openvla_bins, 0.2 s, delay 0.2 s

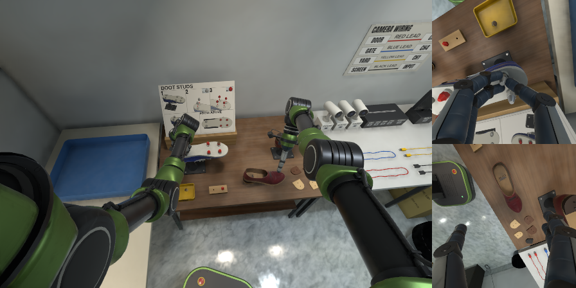R 292 51 904, 0 60 80, 28 -76 58, 126, tips 0 -75 146, 12 74 147, -12 74 147. L -171 38 1038, 5 62 79, -92 -27 27, 1, tips 0 10 143, 12 -10 144, -12 -5 143. Base. Camera 1817, 0 -60 -80

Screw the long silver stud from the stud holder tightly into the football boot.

128 128 128 128 128 128 255 128 128 128 128 128 128 128 128 128 128 128 128 128 128 128 8 128 129 128 128 125 129 128 130 127 128 128 128
